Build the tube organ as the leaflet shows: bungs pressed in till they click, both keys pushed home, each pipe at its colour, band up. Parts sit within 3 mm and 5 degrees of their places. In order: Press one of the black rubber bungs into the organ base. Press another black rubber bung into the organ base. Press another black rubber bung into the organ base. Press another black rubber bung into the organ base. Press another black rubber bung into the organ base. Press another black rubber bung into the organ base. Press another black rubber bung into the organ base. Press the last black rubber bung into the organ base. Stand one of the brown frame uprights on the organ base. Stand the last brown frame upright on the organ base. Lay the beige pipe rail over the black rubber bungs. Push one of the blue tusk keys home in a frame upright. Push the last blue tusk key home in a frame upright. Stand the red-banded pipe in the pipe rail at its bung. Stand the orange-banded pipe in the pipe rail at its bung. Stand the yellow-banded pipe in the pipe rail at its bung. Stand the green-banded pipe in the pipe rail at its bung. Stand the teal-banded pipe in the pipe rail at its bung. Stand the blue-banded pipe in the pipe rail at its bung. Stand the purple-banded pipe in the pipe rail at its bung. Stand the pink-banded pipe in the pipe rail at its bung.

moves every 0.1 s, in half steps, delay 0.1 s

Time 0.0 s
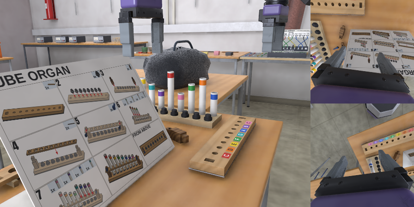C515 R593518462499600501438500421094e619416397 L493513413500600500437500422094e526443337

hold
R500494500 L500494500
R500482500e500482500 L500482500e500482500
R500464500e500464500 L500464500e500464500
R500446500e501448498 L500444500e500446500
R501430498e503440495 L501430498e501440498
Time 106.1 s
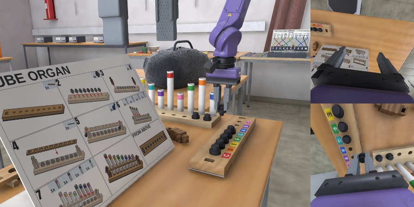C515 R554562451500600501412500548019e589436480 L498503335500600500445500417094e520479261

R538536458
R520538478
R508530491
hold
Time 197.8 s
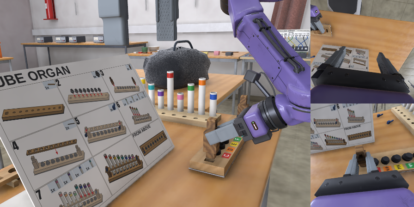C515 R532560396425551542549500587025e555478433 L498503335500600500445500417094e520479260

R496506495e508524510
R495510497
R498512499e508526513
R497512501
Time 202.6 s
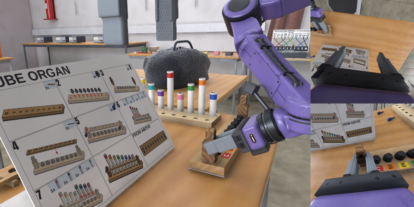C515 R531566395425550543550499587025e560492439 L498503335500600500445500417094e520479261

hold
R501500498498500499514
R501500498498500499511
hold
hold
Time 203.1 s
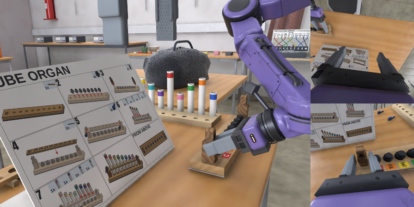C515 R531566395425550543550500587036e560492439 L498503335500600500445500417094e520479261

R499496502
R496484502
R489466505499498497500
R484444506496498495500
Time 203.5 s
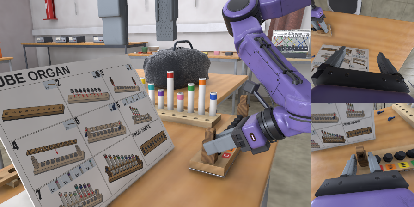C515 R531565395425551543550500587036e560492440 L498503335500600500445500417094e520479261

R480424511496498492500
R479406524493498485500
R479402541493496478500
R485428567492492470500
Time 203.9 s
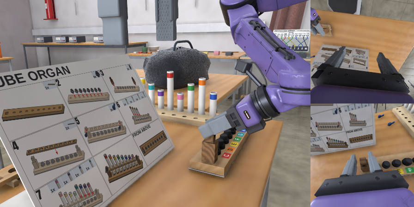C515 R528554397428556541548499587036e560485446 L498503335500600500445500417094e520479261

R494462593490488462500
R502490610491486457500
R506502618490482454500
R507506617490480454500
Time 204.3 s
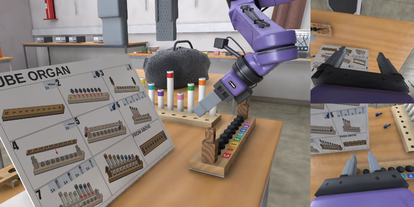C515 R527548410438571534543494590036e569480467 L498503335500600501445500417094e520479261

R503506612492476455500
R499504599496470461500
R490502588498464464500
R484502572500458471500
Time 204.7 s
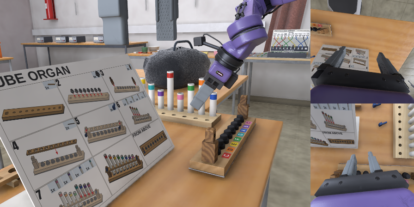C515 R527549427453585524528488595036e587478484 L498503335500600500445500417094e520479261

R478504560503454478500
R473506549504452481500
R471506546506452485500
R469508544506450485500
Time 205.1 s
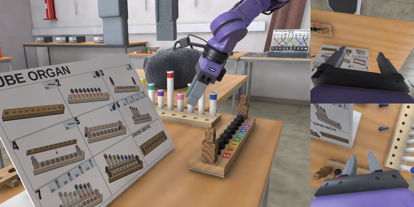C515 R523550437460591514500484599036e597473490 L498503335500600500445500417094e520479261

R469510544506450485500
R471512546506450485500
R471512546506450485500
R474512545506450485500e500492500
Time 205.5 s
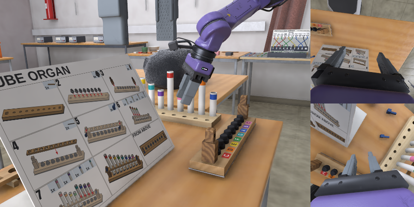C515 R519551443464593508476482595036e598471491 L498503335500600500445500417094e520479261

R474510545506450485500
R473510542506450485500
R473510542506450485500
R473510542506450485500
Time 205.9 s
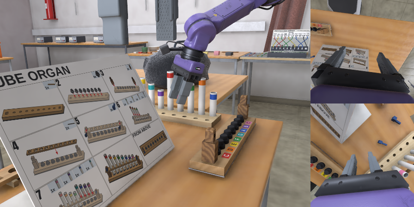C515 R515553450471596503450483585036e598469491 L498503335500600500445500417094e520479261

R475508543506450485500
R475508543506450485500
R472506544506450485500
R472508544506450485500
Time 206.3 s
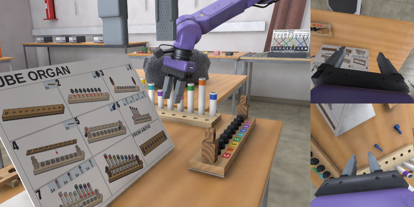C515 R511555456479598499429485568036e594468489 L498503335500600500445500417094e520479261

R472508541506450485500
R472508541506450485500
R472508541506450485500
R473508542506450485500
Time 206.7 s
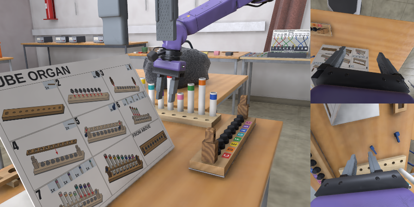C515 R507556462488599497412490547036e589467486 L498503335500600500445500417094e520479261

R475508543506450485500
R477506540507454486500
R481506535506460487500
R485506529504468491500
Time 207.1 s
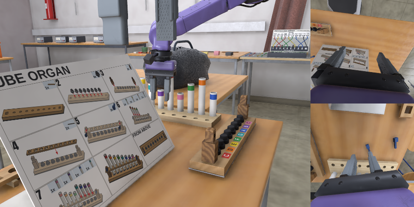C515 R503557469497600499402498520036e581468480 L498503335500600500445500417094e520479261

R490506522503476492500
R493504514
hold
hold
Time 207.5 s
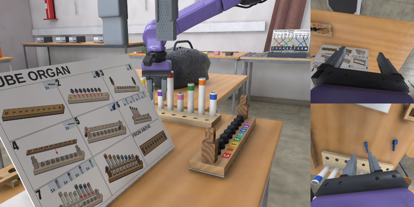C515 R501558472501600500401501510036e578469478 L498503335500600500445500417094e520479261

hold
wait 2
L500500500498502499500
L499500502498506496500
L497498505496514492500
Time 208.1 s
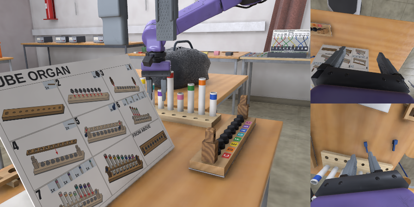C515 R501558472501600500400501510036e578469478 L498503335500600500445500417094e520479261

L495498511495522487500
L493496514495532482500
L490496522493538478500
L485494529495544475500
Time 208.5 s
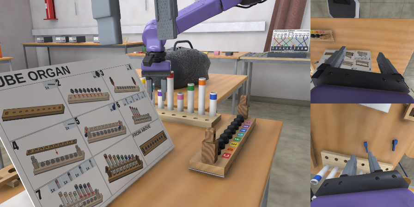C515 R501558472501600500400501510036e578469478 L497502337509600496433503426094e516471262

L479494537497550473500e452392537
L473492547499552473500
L467492558504556473500e451386568
L460492572509556477500e452380584
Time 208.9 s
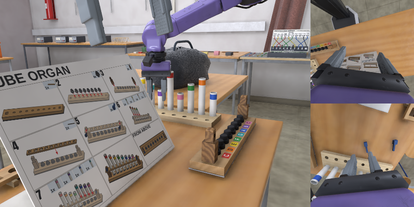C515 R501558472501600500400501510036e578469478 L494502342520598491419511442094e510458266

L452494584513558482500e458380600
L442498594516558487500e463384613
L437500602519558494500e472392624
L430502612522560500500e481402633
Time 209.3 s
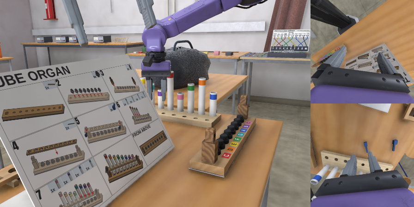C515 R501558472501600500401501510036e578469478 L486501354527596489407523470094e503440280

L428504618523560509500e488414637
L428506623524562514500e497426639
L432504623524562519500e504438634
L436504621521560522500e512452627
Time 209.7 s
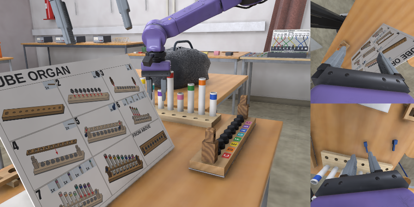C515 R501558472501600500401501510036e578469478 L476501372522597492402522503094e500426301

L442502616520556524500e517462616
L449500606517552524500e519472603
L458500593514546522500e519480586
L468498575511538520500e517486567
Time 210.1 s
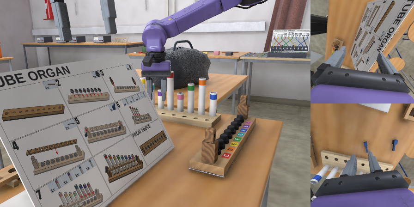C515 R501558472501600500401501510036e578469478 L466502391507600497407508536094e502418324

L479498556509528516500
L488498535506518509500e510494528
L495500518504510505500
hold
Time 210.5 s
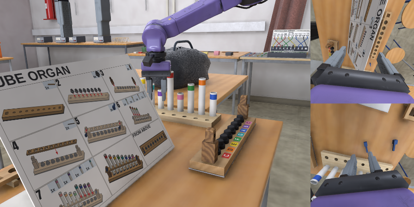C515 R501558472501600500401501510036e578469478 L463501398501600500412501547094e503418329

hold
hold
hold
B507500500
B520500500
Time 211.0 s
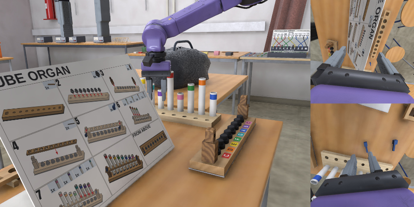C515 R501558472501600500401501510036e578469478 L463501398500600500412500548094e504417330

B536500501
B548500501
B555500501
B555500501
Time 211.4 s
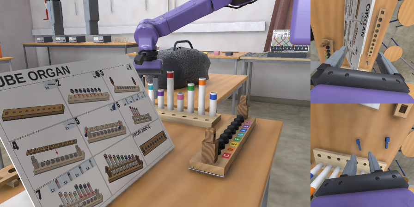C515 R492558478500600500400500510036e568469485 L454501404500600501412500548094e494417337

B547500501
B533500501
B516500500
hold
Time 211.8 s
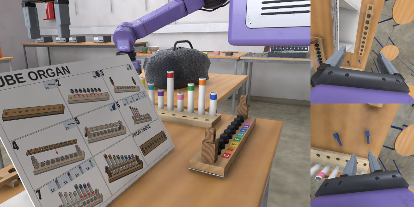C515 R474559490501600500400501510036e551469495 L436502416501600500412501548094e478417347

hold
hold
R499500502
hold
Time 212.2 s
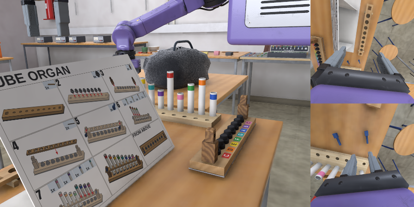C515 R475558489500600500400500510036e551469496 L437501415500600501412500548094e477417348

hold
hold
hold
R499500494 L499512502500500500497
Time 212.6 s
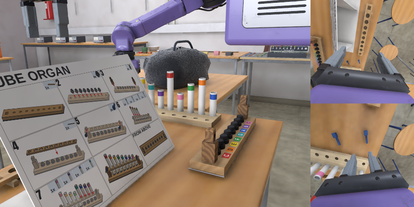C515 R474558490501600500400501510036e551469496 L436502416501600500412500548094e477417348

R496502492500500500503 L494528505500500500494
R491504484 L490550510
R489506480500500500495 L488564511500500500496
R488508472 L488584514
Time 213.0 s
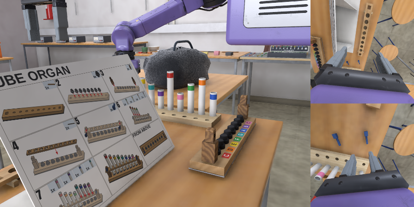C515 R474558489501600500400501510039e550469495 L436505416500600500412500548088e476419349

R484510467502502501500 L485598514502500501497
R482514463 L485608514
R479516464 L488612511502502501497
R479518464 L494612505
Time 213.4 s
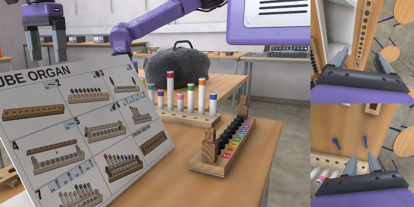C515 R472560484500600501401500510034e548470493 L434518418501600500412500548081e472425354

R481518465500500500497 L499612502500500500497
R483522469 L504610498
R485526473 L505610496502500501497e480560522
R488534479502502501500 L505612496
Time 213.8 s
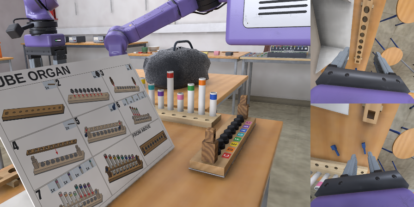C515 R469562479500600501401500511034e544473489 L433535419501600500413501548075e469434359

R491536482502502501496 L504614498502500501496
R494540488 L501616498
R496542492500500500500 L500614500500500500497
R497540498 L501606498
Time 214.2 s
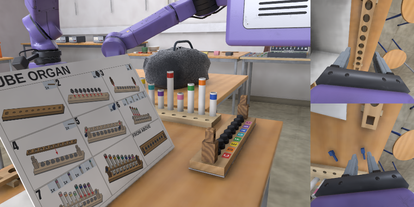C515 R467568476500600501401500511030e542477485 L433553419501600501413500548068e466444363

R498536496 L504594498501500503497
R499528497500500500503 L504574498
R501522498 L503554499
R500512500500500500495 L502532501500500500500
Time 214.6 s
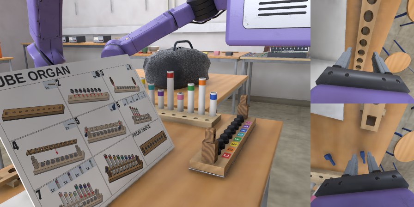C515 R466574475500600501401500511033e541481483 L434568418500600500413500549062e465454367

R502506501
hold
hold
R500500500
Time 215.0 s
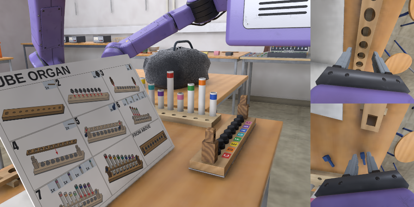C515 R466575475501600501401500511028e541482482 L434572418500600500413500549062e465458368

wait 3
R500502500 L500502500
R500504500 L499506502
R500508500 L499512502
R498514499 L499516502
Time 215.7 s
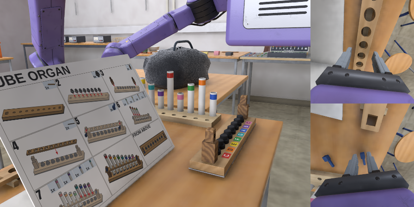C515 R466575475501600501401500511028e541482482 L434572418500600500413500549062e465458368

R498518499 L499520502
R499522497 L499522502
R501520498499498502500 L500524500
R502518497 L500522500
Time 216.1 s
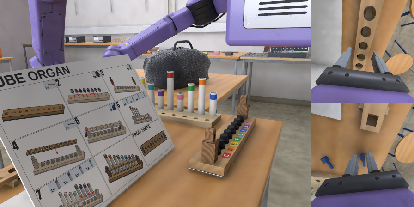C515 R466578475501600501401500511028e540484480 L433575419501600500413500549062e465460369

R501514498 L500516500
R499510497 L500512500
hold
R498504499
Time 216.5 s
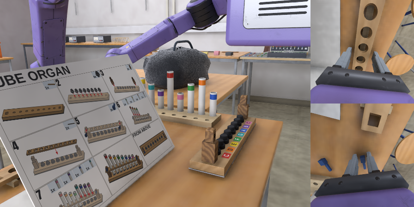C515 R466580475500600500401500511028e540485480 L433578419501600500413500549062e466463370

R500502500
R500502500502500501472 L500500500502500501460
L500500500500500500460
L500500500500500500460
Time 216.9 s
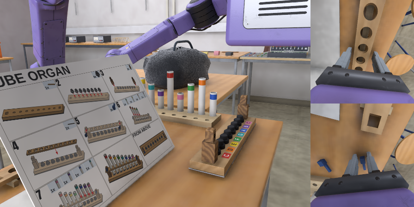C515 R466581475500600500401500511016e540486479 L433579419500600500413500549062e466463370

L500500500500500500490
L500500500500500500490
L500500500500500500490
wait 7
R503488502
R505476506
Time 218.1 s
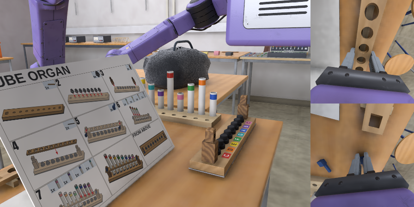C515 R466581475499600501401499510013e540486479 L433579419500600501413500549043e466463370

R510456510
R514442512498498499500 L500498500
R522432518498490499500 L501492498
R525426524499478497500 L501482498
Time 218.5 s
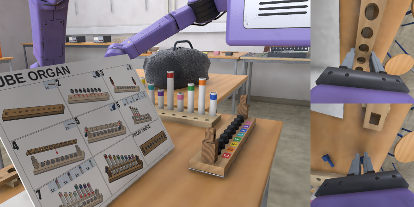C515 R468575476499600501401499510013e542482483 L433579419500600501413500549043e466463370

R530428528499466497500 L500468500
R531434529499460497500 L500458500
R533440530498456499500 L500444500
R533444530498456499500 L499430502e496448481
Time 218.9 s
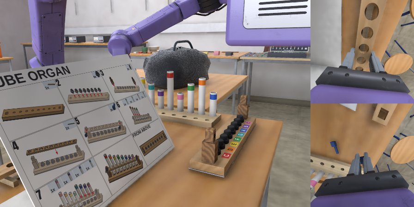C515 R472564480500600501400500493013e546473491 L433574419500600501413500549043e465460369

R530450528498458499500 L499414502
R525456524501462498500 L501404503
R517464521501470498500 L499398502
R512474518501476498500 L499396504
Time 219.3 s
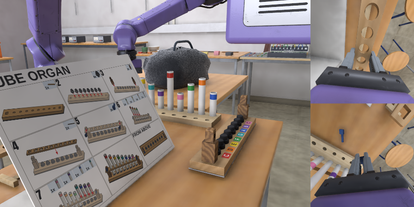C515 R476557484500600500404500472013e551467496 L433562419500600501413500549043e465451366

R506482512 L499394502
R505492506 L502396501
L503394499
L503392499
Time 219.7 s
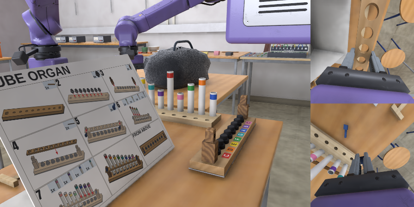C515 R477554486501600501407501464013e553464498 L433546419500600501413500548043e467440362

L504392498
L503392495e519446465
L503392495
L503392495
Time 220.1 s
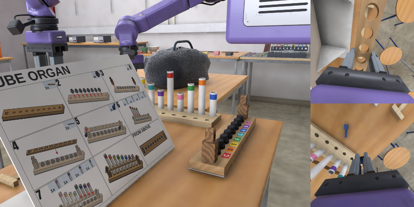C515 R478554486501600501407501464013e553464498 L433529419500600501413500549043e470431358

L503396495
L505404496
R500500500 L504420498
L502436497
